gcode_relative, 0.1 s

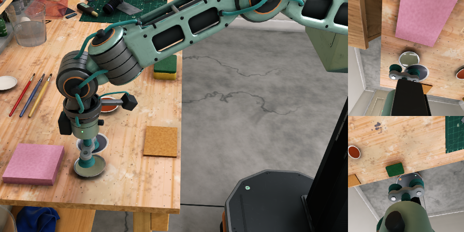R 558 -66 1152, 0 0 -100, 0 -100 0, 40. L 691 416 976, -1 -2 -100, 0 -100 2, 0. Camera 534 992 1547, -2 -78 -62, -100 -2 5

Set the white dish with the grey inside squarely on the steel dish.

T2 G91 G1 X2.8 Y5.1 Z-1.0
